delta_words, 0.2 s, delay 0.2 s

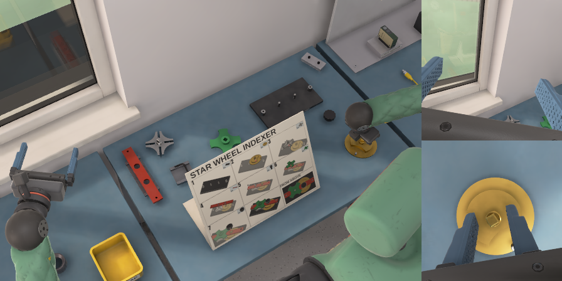R 508 1593 1041, 31 92 24, 62 0 -79, 34. L -395 1110 689, 6 7 100, 99 10 -7, 110. Base. Camera 1647, -1 84 54, 100 1 0

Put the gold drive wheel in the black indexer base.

R left 1 down 20 tipaway 0 L right 0 tipaway 0 B500500500
